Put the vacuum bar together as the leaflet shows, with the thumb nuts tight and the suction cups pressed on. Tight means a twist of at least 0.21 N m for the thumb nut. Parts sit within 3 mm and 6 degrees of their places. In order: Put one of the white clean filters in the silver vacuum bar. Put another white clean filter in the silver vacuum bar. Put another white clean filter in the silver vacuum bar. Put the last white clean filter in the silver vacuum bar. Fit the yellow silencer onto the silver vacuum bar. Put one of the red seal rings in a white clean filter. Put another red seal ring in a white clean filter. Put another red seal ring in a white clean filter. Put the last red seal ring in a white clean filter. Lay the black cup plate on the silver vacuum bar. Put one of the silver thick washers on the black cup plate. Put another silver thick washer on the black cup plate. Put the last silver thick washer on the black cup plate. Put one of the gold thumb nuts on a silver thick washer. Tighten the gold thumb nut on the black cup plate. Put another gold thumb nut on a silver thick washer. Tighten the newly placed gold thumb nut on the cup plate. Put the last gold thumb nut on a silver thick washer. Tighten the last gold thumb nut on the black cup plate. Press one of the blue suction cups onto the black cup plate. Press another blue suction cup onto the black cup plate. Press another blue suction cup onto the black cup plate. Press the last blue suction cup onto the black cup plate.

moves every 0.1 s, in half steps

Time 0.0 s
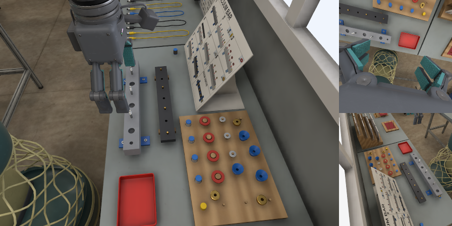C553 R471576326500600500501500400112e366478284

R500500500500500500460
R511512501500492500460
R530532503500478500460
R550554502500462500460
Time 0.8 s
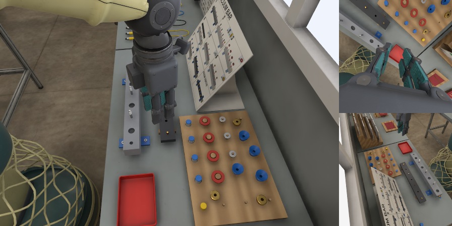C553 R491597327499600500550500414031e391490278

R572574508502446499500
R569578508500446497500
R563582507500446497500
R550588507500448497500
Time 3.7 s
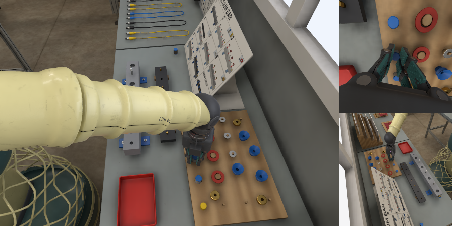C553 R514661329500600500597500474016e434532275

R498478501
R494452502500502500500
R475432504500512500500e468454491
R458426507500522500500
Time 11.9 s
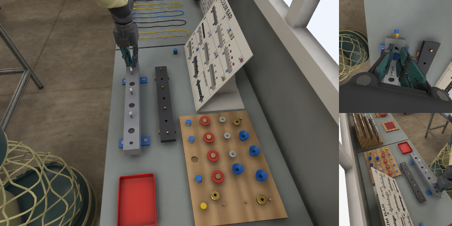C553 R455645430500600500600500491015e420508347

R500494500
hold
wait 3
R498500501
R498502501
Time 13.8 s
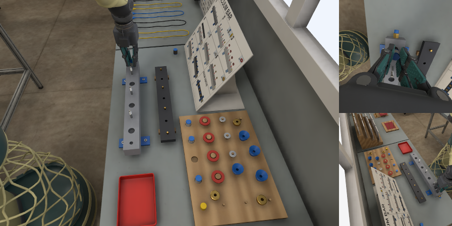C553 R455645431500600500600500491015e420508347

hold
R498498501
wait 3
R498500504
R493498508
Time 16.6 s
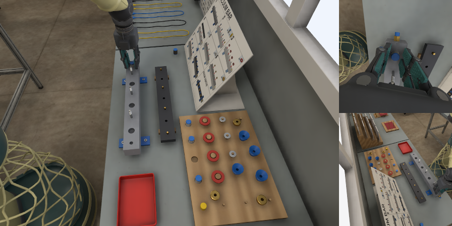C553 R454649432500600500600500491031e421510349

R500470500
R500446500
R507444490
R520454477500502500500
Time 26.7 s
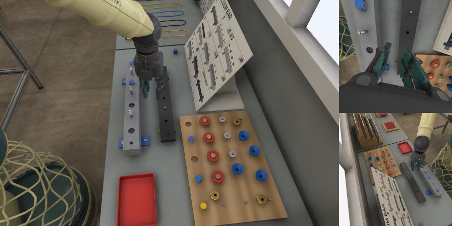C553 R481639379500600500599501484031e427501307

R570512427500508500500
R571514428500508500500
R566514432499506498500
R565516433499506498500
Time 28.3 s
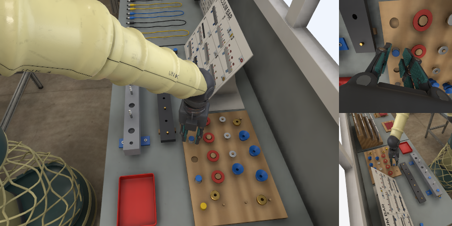C553 R512657347500600500597500475031e445516290

R501528502
R500524500e513514500
R499512498
R498502501
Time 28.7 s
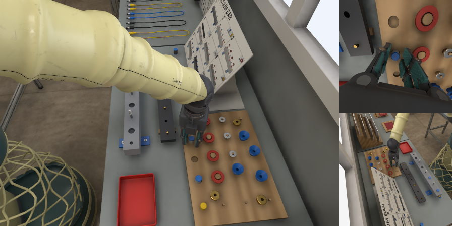C553 R512661346500600500597500475031e447519290

hold
R498498501500500500469
hold
R500500500
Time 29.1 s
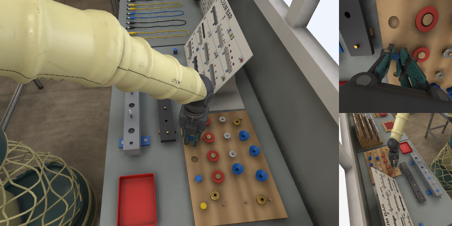C553 R512661347500600500597500475016e447519290

hold
hold
hold
hold
hold
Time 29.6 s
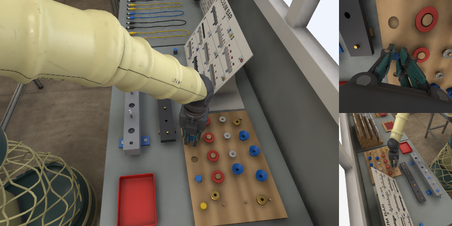C553 R512661347500600500597500475016e447519290

R498476501
R497452502
R482444509
R465454520500498500500
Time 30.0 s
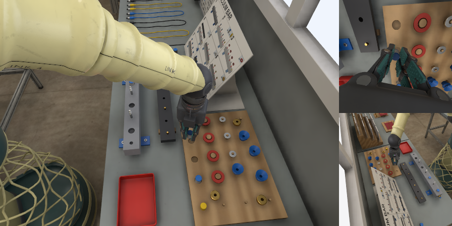C553 R509652348500600500597500475015e443515289

R443458534500494500500
R426460544498492501500
R415462550498490501500
R412466552500490500500
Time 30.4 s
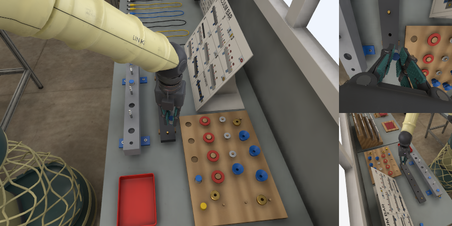C553 R493643358501600500598499481015e434505292

R413470551501492502500e461466515
R412474552501492502500e464470515
R410478551501492502500
R408482550500492503500
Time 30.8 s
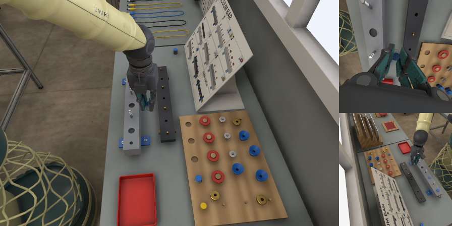C553 R473638369501600500599499487015e424497297

R412496550500492503500
R424514545500492500500
R450530530
R475538517
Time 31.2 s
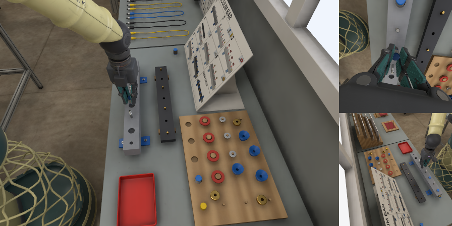C553 R459642377501600499600499492015e419494307

R492526506
R498510501501500502500
hold
hold
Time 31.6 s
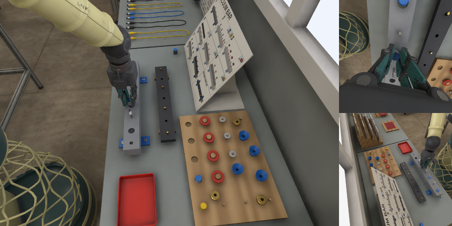C553 R459644378500600500600500492015e420496309

hold
R502500499
R502502496
R502506496
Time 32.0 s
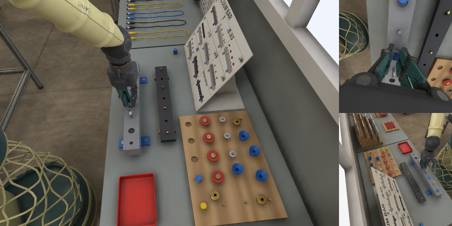C553 R459645377500600500600500492015e421496309

R502510499
R501512502
R500512503
R498510501
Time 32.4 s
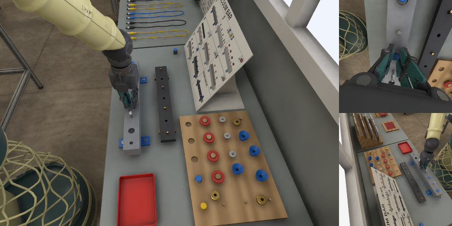C553 R459647377500600500600500492015e422497310

R498510501
hold
R500502500
hold
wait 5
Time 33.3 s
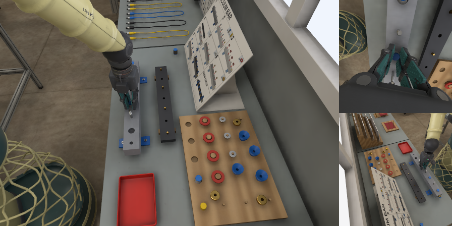C553 R459648377500600500600500492015e422497311

R500502500500500500515
hold
hold
hold
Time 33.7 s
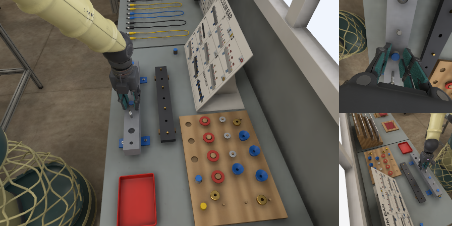C553 R459649377500600500600500492031e423497311

hold
hold
R500472497
R504444495
R514434482500502500500
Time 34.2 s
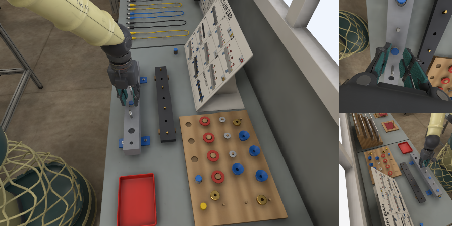C553 R460641376500600500600500492031e420495307

R529442465
R550464447500504500500e503500432
R561484431500506500500
R566500425500506500500
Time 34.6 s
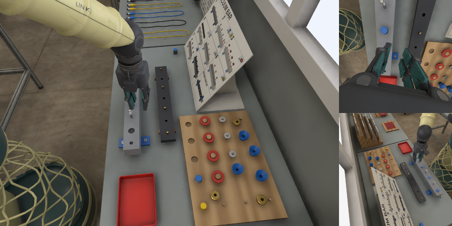C553 R471634363500600501599500488031e420494293

R565510427498506501500
R565516427497506500500
R564520426499506498500
R564520426499506498500
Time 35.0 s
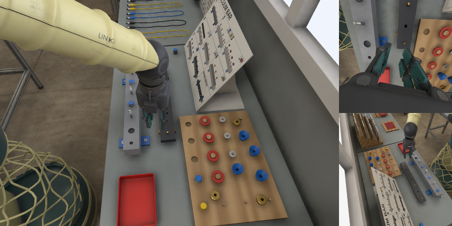C553 R486638347499600501599501484031e425499282

R564520426499506498500e526526455
R566522425499506498500
R564526423499506498500
R563528424499506498500
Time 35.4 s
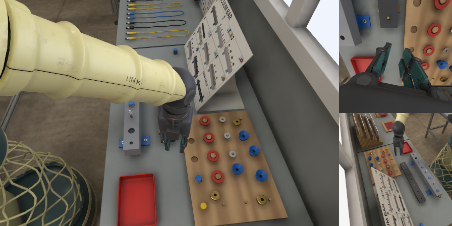C553 R500643330500600500598500479031e431505272

R563530424499506498500
R564534426499506498500
R559536432500506500500
R542538450
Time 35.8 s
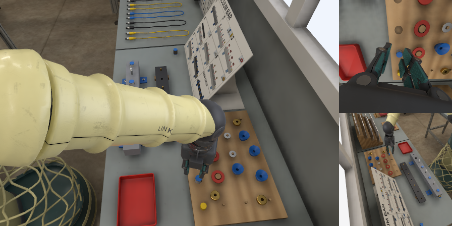C553 R513651314499600501597501475031e437513264

R524536469499502498500e521528489
R509522486
hold
hold
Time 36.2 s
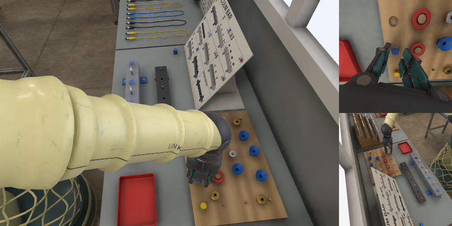C553 R515655311500600500597500474031e440517262

hold
hold
hold
R500498503
hold
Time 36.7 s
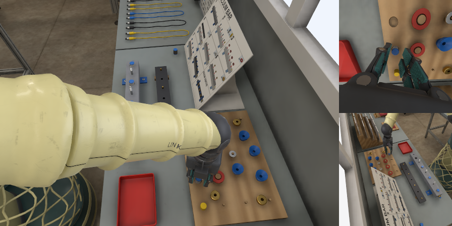C553 R515655311500600500597500474031e440517262

hold
hold
R497512502
R495526504
R495528504
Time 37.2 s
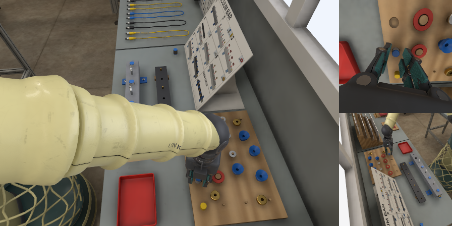C553 R515657312500600500597500474031e441518263

R497522502
R498512501
hold
hold
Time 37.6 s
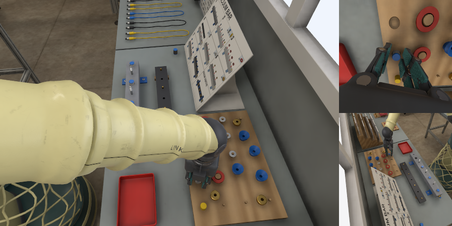C553 R515661312500600500597500474031e443519264

R499498498500500500469
hold
hold
R498500501
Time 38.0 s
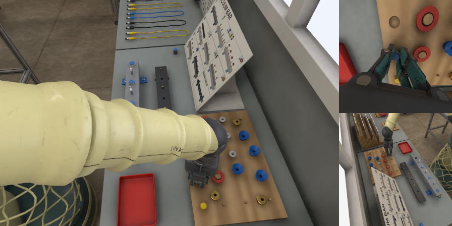C553 R515661312500600500597500474016e443519264

hold
hold
R498482501
R494464505
R476458518500498500500
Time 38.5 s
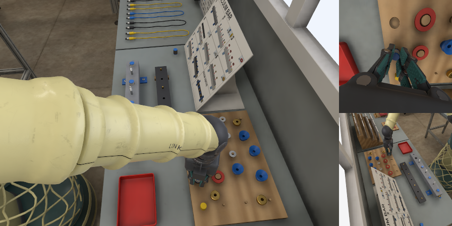C553 R514657312500600500597500474016e441517264

R456464534500496500500
R435466547500494500500
R423466554500492500500e463458518
R416466554500492500500e461460518
